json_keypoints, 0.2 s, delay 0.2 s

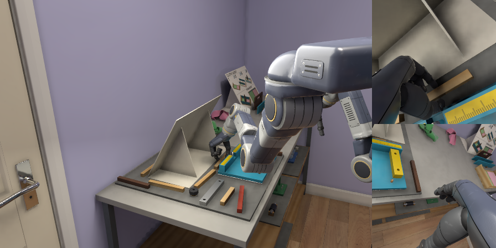R 419 -185 186, 0 0 -100, 100 0 0, 96, tips 15 -12 123, 21 106 124, 4 106 125, -13 107 122, -28 104 102. L 622 99 27, -12 -11 -99, -74 -66 16, 12, tips 15 -27 125, 15 -65 125, 6 -44 74, -10 -40 66, -21 -39 59. Base. Camera -435 667 596, 88 -34 -32, -37 -93 -4
{"right": {"points": [418.9, -185.1, 305.9, 360.7, -185.2, 186.0, 476.7, -185.2, 185.8], "thumb": [14.9, -11.9, 123.1], "index": [21.1, 105.6, 124.2], "middle": [3.9, 106.2, 125.3], "ring": [-12.5, 106.7, 121.6], "little": [-28.2, 104.3, 102.2]}, "left": {"points": [636.1, 111.8, 145.1, 610.5, 88.6, 29.0, 634.1, 109.7, 24.0], "thumb": [15.4, -27.3, 124.7], "index": [15.2, -64.7, 125.3], "middle": [6.5, -43.9, 73.9], "ring": [-9.9, -40.4, 65.8], "little": [-21.2, -39.1, 59.5]}, "base": [0.0, 0.0, 0.000]}

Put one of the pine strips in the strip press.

{"right": {"points": [419.3, -185.0, 305.8, 361.2, -185.1, 185.9, 477.2, -185.1, 185.8]}, "left": {"points": [636.2, 111.8, 141.8, 613.0, 91.2, 25.4, 630.1, 106.4, 21.6], "thumb": [14.4, -33.3, 123.7], "index": [16.2, -59.6, 125.5], "middle": [6.5, -43.8, 74.0], "ring": [-9.9, -40.5, 65.9], "little": [-21.1, -39.1, 59.5]}, "base": [0.1, -0.1, -0.001]}
